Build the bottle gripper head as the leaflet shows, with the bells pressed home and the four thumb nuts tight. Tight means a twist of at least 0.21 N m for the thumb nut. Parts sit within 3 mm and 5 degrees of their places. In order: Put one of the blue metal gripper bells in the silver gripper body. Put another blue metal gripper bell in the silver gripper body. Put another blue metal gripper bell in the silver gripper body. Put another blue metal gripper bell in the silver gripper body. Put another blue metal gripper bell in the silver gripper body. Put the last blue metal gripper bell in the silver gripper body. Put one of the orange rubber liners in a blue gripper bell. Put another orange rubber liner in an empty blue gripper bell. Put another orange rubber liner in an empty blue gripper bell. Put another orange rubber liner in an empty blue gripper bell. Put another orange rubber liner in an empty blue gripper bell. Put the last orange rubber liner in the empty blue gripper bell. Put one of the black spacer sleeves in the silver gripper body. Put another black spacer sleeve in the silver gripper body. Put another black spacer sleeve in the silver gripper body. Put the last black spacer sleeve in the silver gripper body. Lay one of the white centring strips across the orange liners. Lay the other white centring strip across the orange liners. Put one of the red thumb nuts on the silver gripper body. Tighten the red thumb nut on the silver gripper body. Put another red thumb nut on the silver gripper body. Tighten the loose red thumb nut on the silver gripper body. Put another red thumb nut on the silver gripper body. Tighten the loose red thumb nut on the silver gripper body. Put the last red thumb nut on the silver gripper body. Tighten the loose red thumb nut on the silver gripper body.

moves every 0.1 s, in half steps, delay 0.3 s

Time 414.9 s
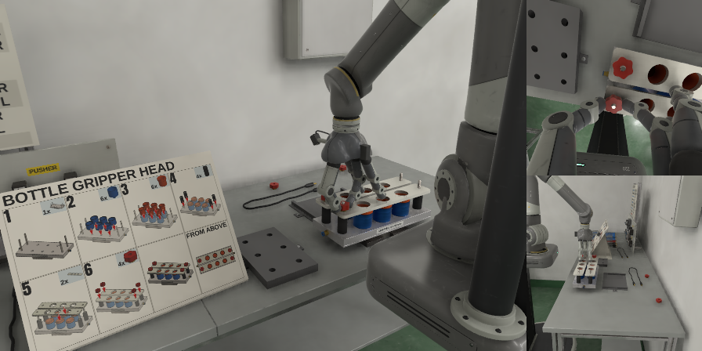C521 R545593461500600500583500556024t500474675i530599675m500522678r470605672e584464393

R496496499500524500500
R497496500500528500500e492502491
R498496499500530500500
R498496499500530500500
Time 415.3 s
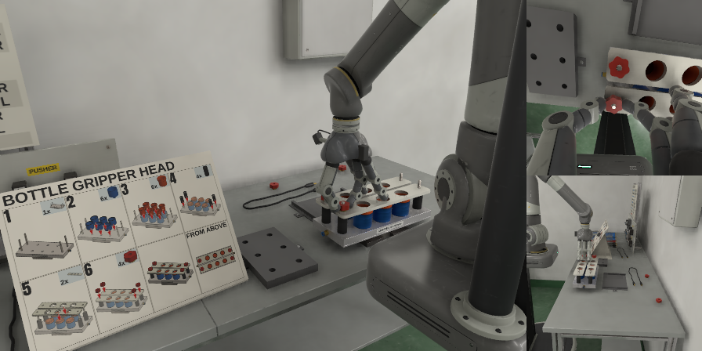C521 R545593461500600500589500545024t500475675i530599675m500522678r470605672e584464393

R498496499499528502500
R496496499499530502500
R496498499500528500500
R496498499502516501500
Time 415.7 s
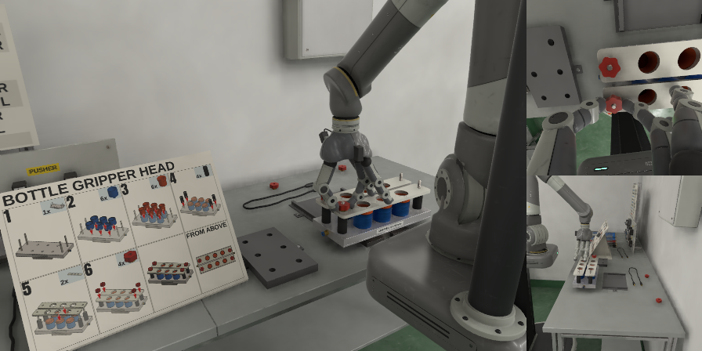C521 R545593461500600500596500527024t500475675i530599675m500522678r470605672e583465392

hold
R497496500499502502500
hold
R496498499
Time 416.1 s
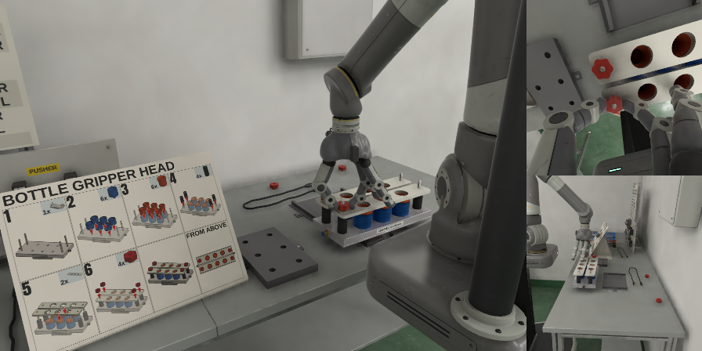C521 R545593461500600501599500515024t500475675i530599675m500522678r470605672e582465391

hold
R496498499500502500500
R498498499500514500500
R498498499500528500500
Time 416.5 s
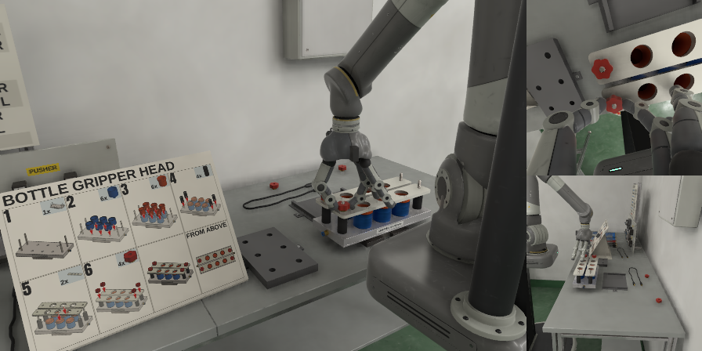C521 R545593461500600500599500515024t500475675i530599675m500522678r470605672e583465392

R497498498500534500500
R498498499500534500500
R498498499500522503500
hold
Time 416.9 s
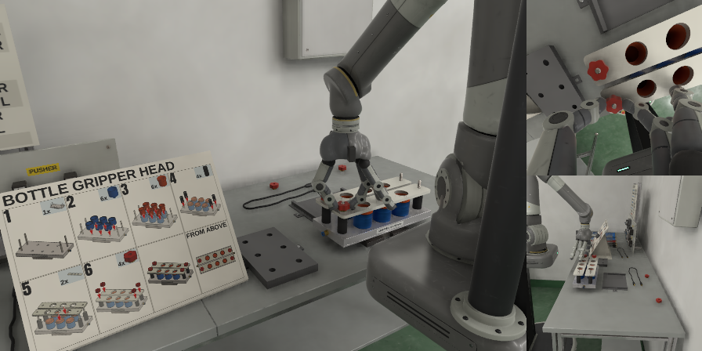C521 R545593461501600500600499498023t500475675i530599675m500522678r470605672e582465391

hold
R497498500500510500500
R497498500500520500500
R497498500500524500500
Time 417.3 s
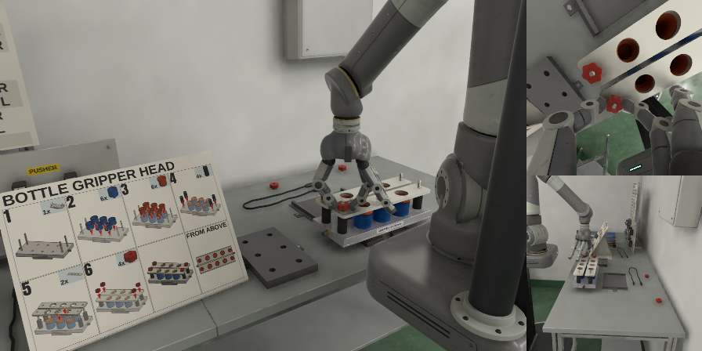C521 R545593461500600500599500489023t500475675i530599675m500522678r470605672e582465391

R497498500500522500500
R497498500499514502500
hold
hold
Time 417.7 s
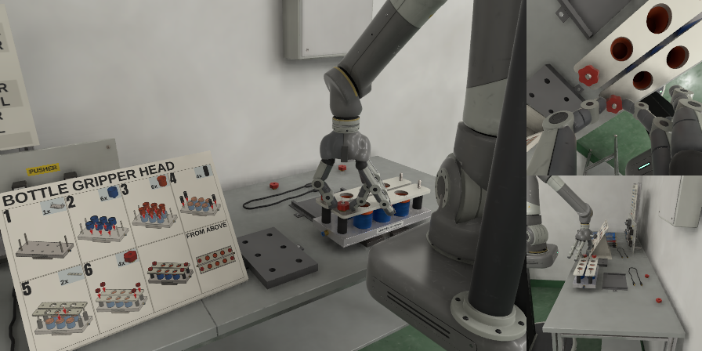C521 R545593461501600500597500474023t500475675i530599675m500522678r470605672e581465391

R497498500502512501500
R497498500502522501500
R497498500500524500500
R497498500500522500500
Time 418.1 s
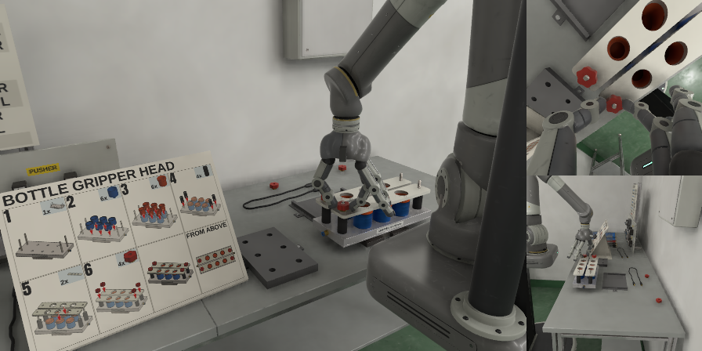C521 R545593461500600500594500467023t500475675i530599675m500522678r470605672e581465391

R497498500500514500500
hold
hold
R497498500500512503500
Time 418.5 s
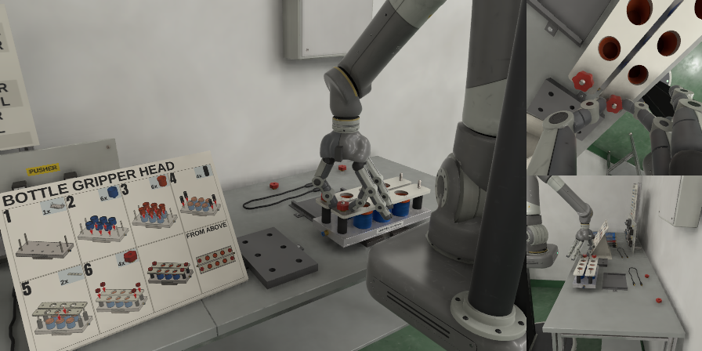C521 R545593461500600500590500456023t500475675i530599675m500522678r470605672e581465390

R497498500502522501500
R497498500500524500500
R497498500500522500500
R497498500500514500500
